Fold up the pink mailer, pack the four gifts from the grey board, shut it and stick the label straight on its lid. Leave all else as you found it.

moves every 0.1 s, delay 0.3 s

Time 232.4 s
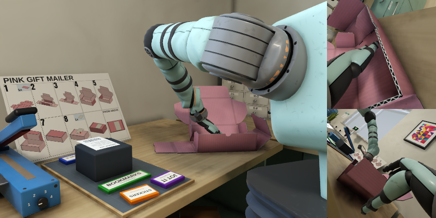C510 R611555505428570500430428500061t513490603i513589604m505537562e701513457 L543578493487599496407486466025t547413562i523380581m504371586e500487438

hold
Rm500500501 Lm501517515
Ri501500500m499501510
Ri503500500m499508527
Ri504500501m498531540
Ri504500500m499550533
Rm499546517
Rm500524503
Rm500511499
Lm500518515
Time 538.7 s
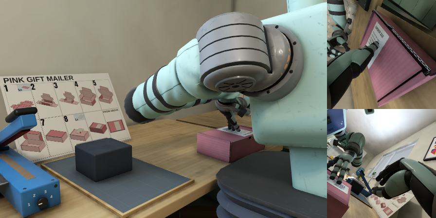C510 R563548519440547436462412471014t512526605i517553605m503552605e644524508 L550562478462592513441487420026t546413562i521379580m503370585e489526417

L500503499i503501501m501502502
Li504501501
Li504502503
L499503499m502502503
Li504504504
L500504499
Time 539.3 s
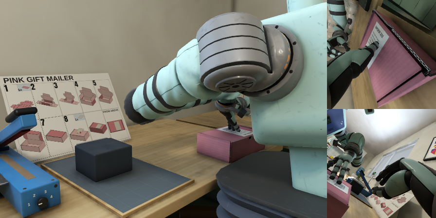C510 R563548519440547436462412471014t512526605i517553605m503552605e644524508 L550562478463592513441487420026t546413562i521378579m503370584e489527417

hold
Li505504504m502503503
hold
Li505504505
Lm503504504
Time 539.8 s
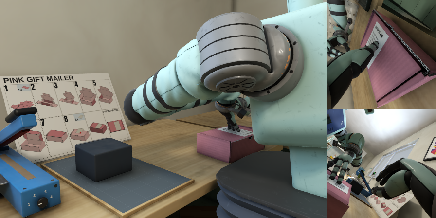C510 R563548519440547436462412471014t512526605i517553605m503552605e644524508 L550562478463592514441488420026t546413562i521378579m503370584e489527417

L499504499i505505505
Li506505505
Li506506506
Lm503504505
L500503499
L500499499
L500495499i505506507
L500491498i505506506
L500490499i503505505m501503503
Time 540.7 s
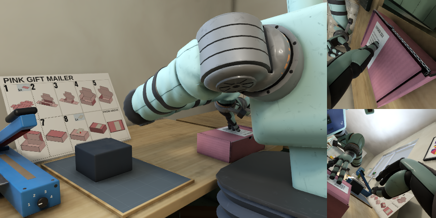C510 R563548519440547436462412471014t512526605i517553605m503552605e644524508 L550562478463592514441488420025t546413562i523379581m504371586e489527417

L501492505i502504503m499500499
R500498498 L503496513i497498498m498497497
L505498516i496495495
L505499515i496495495
L503502509
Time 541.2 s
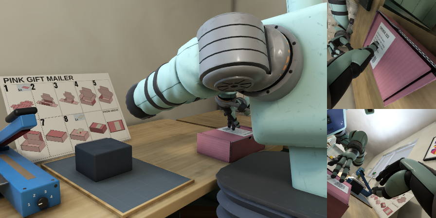C510 R563548519440547436462412471014t512526605i517553605m503552605e644524508 L550559481461592511441485420021t546413562i527385586m505374588e491523420

L501506502m499500500
L500507498
L499507496i499500500
L499505497500500501500i500501501
Li501501502
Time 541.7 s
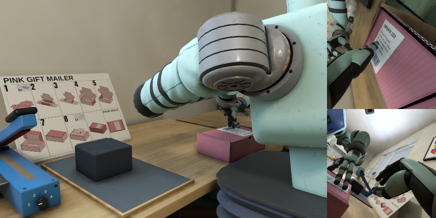C510 R563548519440547436462412471014t512526605i517553605m503552605e644524508 L552561486461592511441485420025t546413562i522379581m503371585e494524422

Li502501502m502502502
Li503502502
Li503502503m503502502
L499503499i504503503
Li504504505m503503503
hold
L499504499i504505505
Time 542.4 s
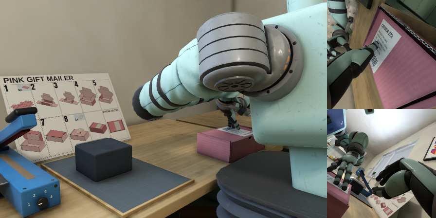C510 R563548519440547436462412471014t512526605i517553605m503552605e644524508 L552562486462592513441487420027t546413562i521377579m503370584e494525421

Li504504505m503503503
Li504505505
Li505506506m503503504
Li505505506m503505506
L499504499i505506507
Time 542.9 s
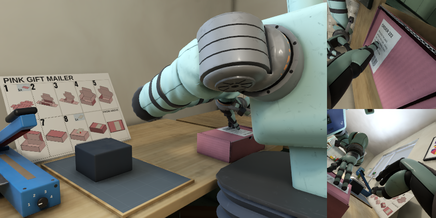C510 R563548519440547436462412471014t512526605i517553605m503552605e644524508 L552562486463592514441488420026t546413562i521378579m503370584e494525421

Lm504504505
Li505506506
Li505506506
Li505507507m503504505
L499505498i505507508
Li505508508m503504504
Lm503505505
L499504499i506507507
L499500499i506508508
L499496498
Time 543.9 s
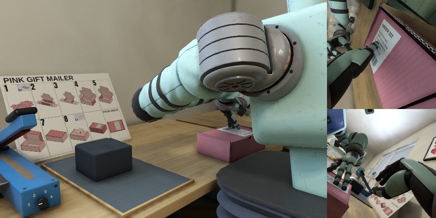C510 R563548519440547436462412471014t512526605i517553605m503552605e644524508 L552562486463592514441489420026t546413562i522378580m504371585e494526420

L500493498m503504504
L501491497
L506494491m499500500
L512498484i500504503m498497497
L515499482i499502502m497496496
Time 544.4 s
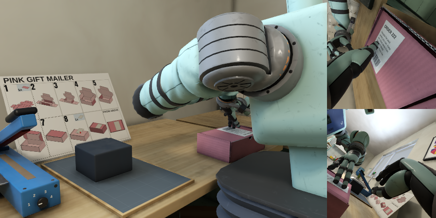C510 R563548519440547436462412471014t512526605i517553605m503552605e644524508 L552559486461591512441486420021t546413562i527384586m507375590e494523422

L514499483i498501501
L508503489i500501501
L502507495i500499499
L500509498499501500500i499498499
L499510500i501498498
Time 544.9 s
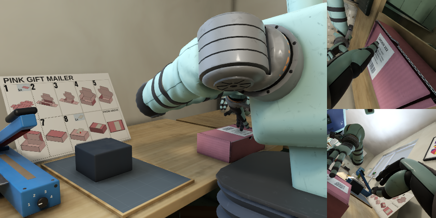C510 R563548519440547436462412471014t512526605i517553605m503552605e644524508 L559560479461591512441485420021t546413563i524386588m504371586e496524423

L500508501i503498498
L500505501i504498498
Li505499499
Li505500500
Li506502502m501502502
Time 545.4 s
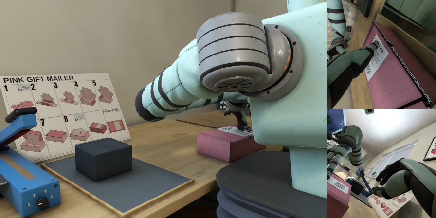C510 R563548519440547436462412471014t512526605i517553605m503552605e644524508 L559562478463592513440487421026t546413562i520379581m503370585e496526421

Li506504503
L499503499i506504504m502503503
Li506502502
Li506505504
L499504499i507502501m502503503
Li507505504
Li508503501m502503504
Li507506504
Li508503500
Li508505502m502503504
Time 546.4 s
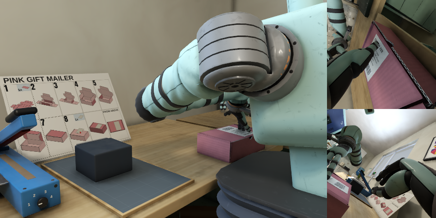C510 R563548519440547436462412471014t512526605i517553605m503552605e644524508 L559562479463592514441488421026t546413562i521378580m503371584e496526421

L499504498i508503500
L499504498i507503502m502504505
Lm502503504
Li505504504
Li504504505m503504504
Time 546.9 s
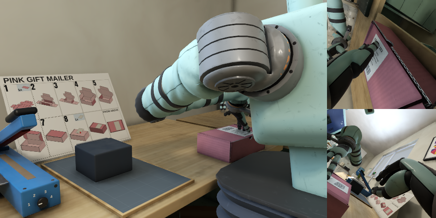C510 R563548519440547436462412471014t512526605i517553605m503552605e644524508 L559563478463592514441488420026t546413562i525378576m503369584e496526421

Li503504506m503505505
hold
L499503499i503505506m503506506
L499499500i502505506m504506506
L499495500i502505507m504506507
L500492499i501505506m503506506
